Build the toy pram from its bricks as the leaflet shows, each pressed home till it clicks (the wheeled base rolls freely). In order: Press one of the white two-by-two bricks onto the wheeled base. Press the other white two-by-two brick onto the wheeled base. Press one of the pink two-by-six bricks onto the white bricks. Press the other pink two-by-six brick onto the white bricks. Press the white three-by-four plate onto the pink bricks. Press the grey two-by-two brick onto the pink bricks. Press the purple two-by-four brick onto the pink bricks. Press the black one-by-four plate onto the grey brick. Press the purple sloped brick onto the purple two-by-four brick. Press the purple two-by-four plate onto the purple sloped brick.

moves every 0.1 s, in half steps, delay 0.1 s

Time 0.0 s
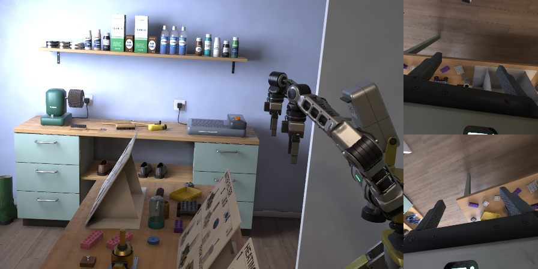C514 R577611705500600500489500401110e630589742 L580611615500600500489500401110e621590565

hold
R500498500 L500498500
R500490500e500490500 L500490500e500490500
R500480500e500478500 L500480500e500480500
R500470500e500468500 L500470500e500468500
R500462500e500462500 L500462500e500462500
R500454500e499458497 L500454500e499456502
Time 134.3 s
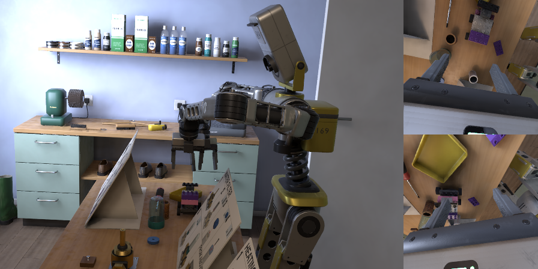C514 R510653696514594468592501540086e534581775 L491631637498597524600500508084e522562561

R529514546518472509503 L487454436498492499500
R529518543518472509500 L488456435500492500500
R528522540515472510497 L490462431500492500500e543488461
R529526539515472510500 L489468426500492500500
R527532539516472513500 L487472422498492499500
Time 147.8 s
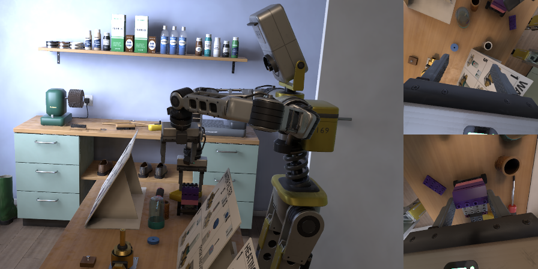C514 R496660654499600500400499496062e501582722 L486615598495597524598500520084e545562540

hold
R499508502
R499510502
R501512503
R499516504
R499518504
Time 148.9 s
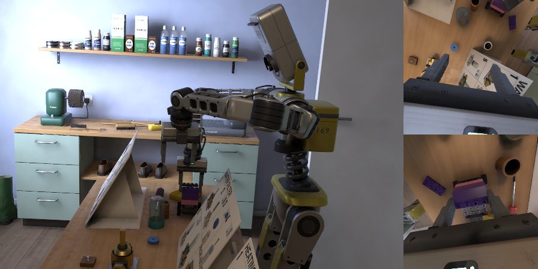C514 R496661654499600499400499496062e501583722 L486615598495597524598500520084e545561540

hold
hold
hold
R499520504
R499514504
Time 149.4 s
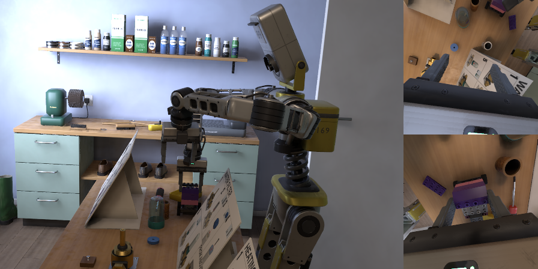C514 R496661654499600499400499496062e501583722 L486615598495597524598500520084e545562540

R499508504
R499504504502500501520
R501502503
hold
R500498500500500500500
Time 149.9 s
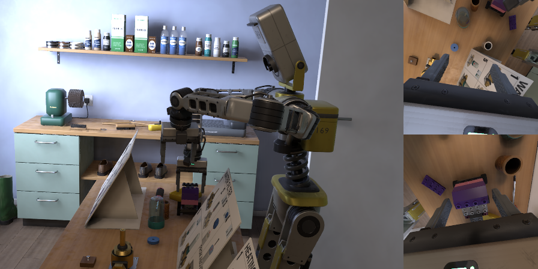C514 R496661654499600500400499496082e501583723 L485615598496597524598500520084e545562540

hold
hold
hold
R500482500
R501462503
R505446503500506500500
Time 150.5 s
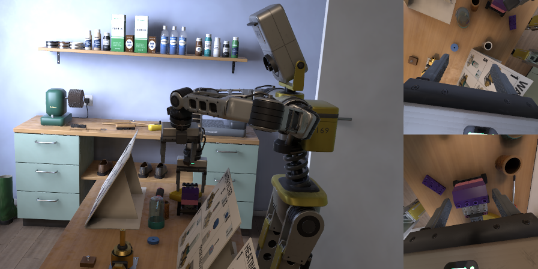C514 R496660654499600500400499496082e501582723 L485615598495597524598500520084e545561540

R512442501500512500500
R522450500501520498500
R533464498501528498503
R543478493500532500500
R548488489500532500495
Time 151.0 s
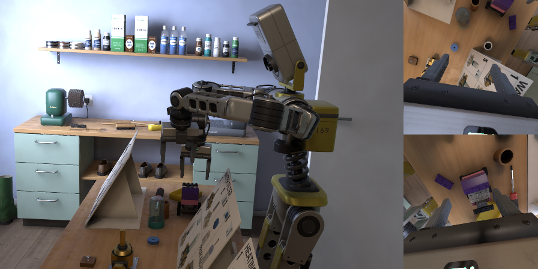C514 R500647654500600500401500510085e502575725 L485615598496597524598500520084e545561540

R548498489500532500500
R548506489501532498500
R549514492501532498500
R546522492500532500500
R539530492500534500500e499512480
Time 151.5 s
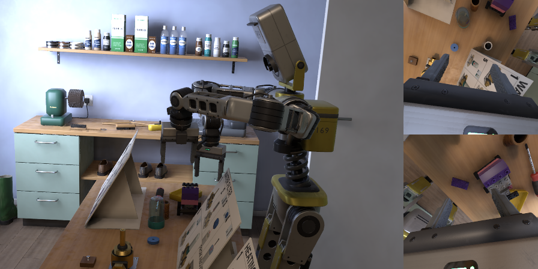C514 R513646652500600501408499539080e501575721 L485615598496597524598500520084e545561540

R534536492498534499497 Le500500500
R529540496498532499507e498526484
R524542497500532500500 Le498490499
R519550501501532498500e502540489
R511548498500530500500
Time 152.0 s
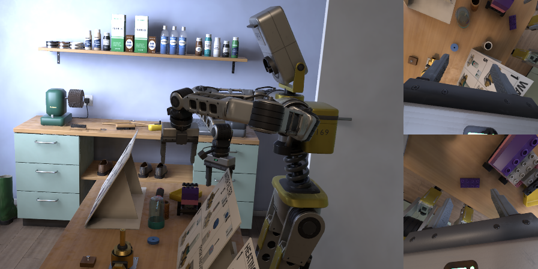C514 R522656650500600500424500565077e501581716 L486615598496597524598499520084e545562540

R510560499500524500500
R502560497500518500500
R497560498
R494554501
R494542501
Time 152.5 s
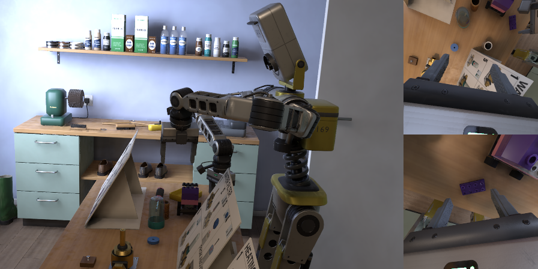C514 R524671650501600501438500579077e502591714 L485615598496597524598500520084e545561540

R494528501
R496514499
hold
R500500500
hold
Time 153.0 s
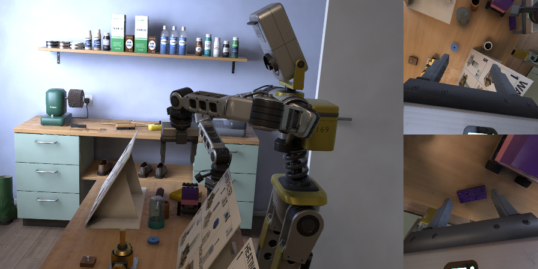C514 R523678650500600501438500578077e503595713 L485615598495597524598500520084e545561540

R500502500500500500503 Le499510502
R499512502
R497522501499500502495
R497524501
R498524499
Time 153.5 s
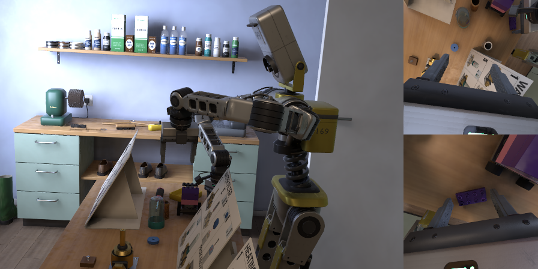C514 R522681650500600500438500578075e503597713 L485615598495597524598500520084e545562540

R498518499
R502514501
hold
R500502500500502500503
hold
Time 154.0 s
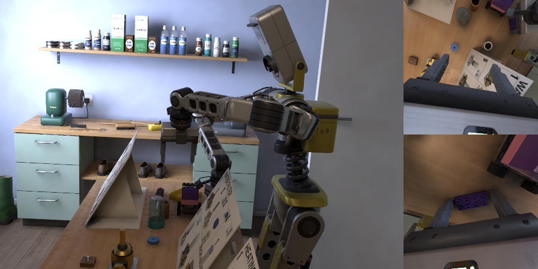C514 R522685650500600500438500578075e504600713 L485615598495597524598500520084e545562540

hold
R500500500500500500496
hold
hold
R500500500500498500460
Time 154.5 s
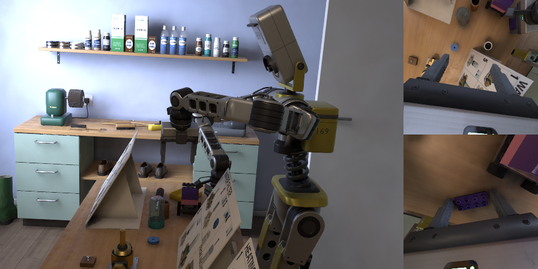C514 R522685650500600500439500579074e504600713 L485615598495597524598500520084e545562540

R500500500500498500460
R500500500500500500490
R500500500500500500490
R500500500500500500490
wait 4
R503482499
R506462499
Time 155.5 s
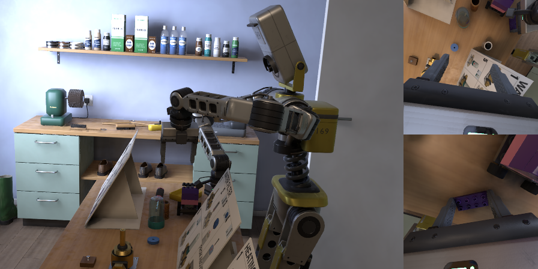C514 R522685650500600500438500578063e504600713 L485615598495597524598500520084e545562540

R506444502
R505434503
R502432504500492500500
R499436502500482500500
R497444501500476500500
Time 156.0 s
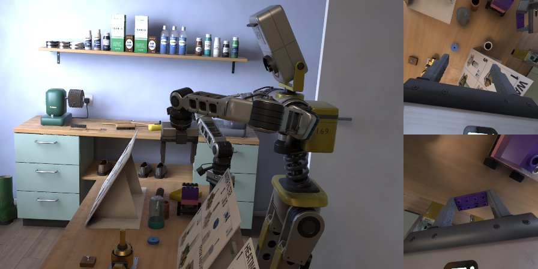C514 R523670650499600500436500577063e502592715 L485615598495597524598500520084e545562540

R494450501500470500500
R489454502500468500500
R483456503501468498500
R478458504501468498500
R472460506500468500500
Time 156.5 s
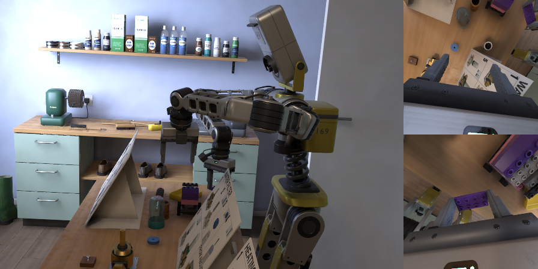C514 R521656651500600500418500557063e501582718 L485615598495597524598500520084e545562540

R468466508500468500500e502468516
R464470507500468500500
R461474508500468500500
R458480508500468500500
R457488507499468502500
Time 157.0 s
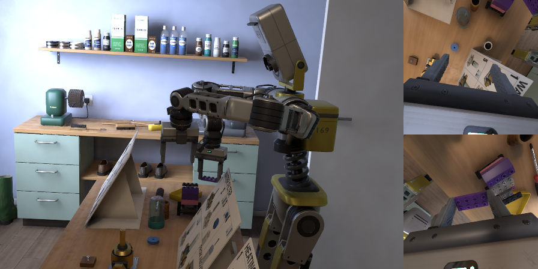C514 R512647653500600500405500531063e501575722 L485615598495597524598500520084e545562540

R456496509499468502500
R456504509500468500500
R458514506500470500500
R463524504500478500500
R471530504501488503500
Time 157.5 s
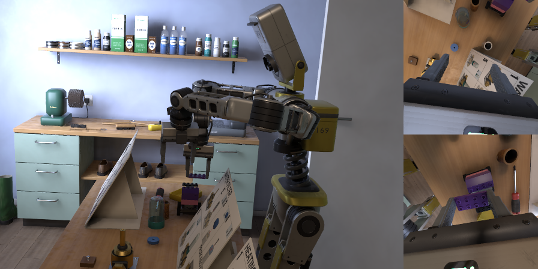C514 R501647655500600499400500502063e502575725 L485615598495597524598500520084e545562540

R482530502
R490524501
R496512499500500500500
R500504500
hold
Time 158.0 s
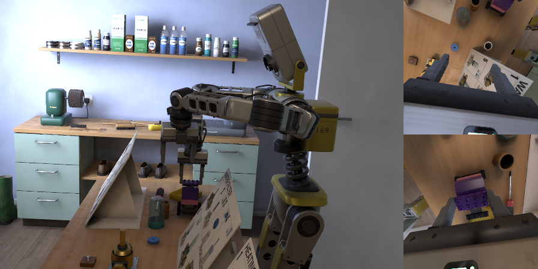C514 R496653655499600500400499497063e502579725 L485615598495597524598500520084e545562540

hold
R500504500498500499500
R497508501
R497512501
R497510501501500498500
R497506501
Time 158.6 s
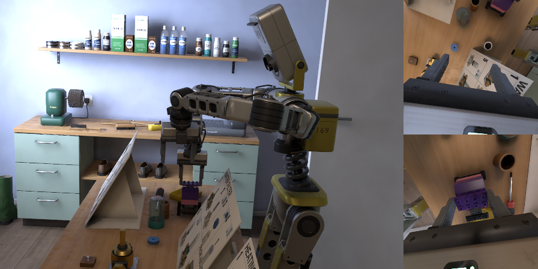C514 R496655655500600499400500497063e502580725 L485615598495597524598500520084e545562540

hold
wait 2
R501500498
R504500498
hold
R501502498
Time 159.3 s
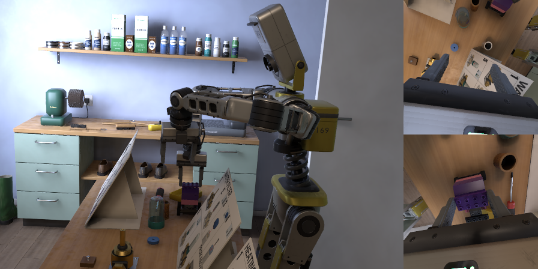C514 R496656655500600499400500496063e502580725 L485615598495597524598500520084e545562540

R500504500
R500506500
hold
hold
hold
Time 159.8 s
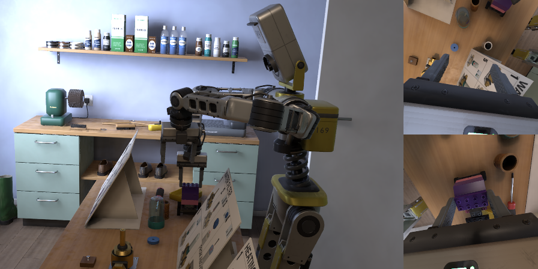C514 R496656655500600499400500496063e502581724 L485615598495597524598500520084e545562540

R500502500
hold
R500504500
R500508500
R500510500
R500510500
R500514500
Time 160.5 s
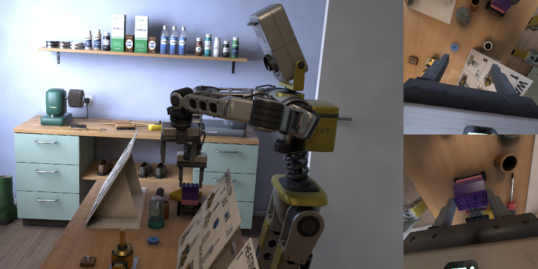C514 R496657655500600499400500496063e502581724 L486615598495597524598500520084e545562540

R500516500
R499514502
R501514503
hold
hold
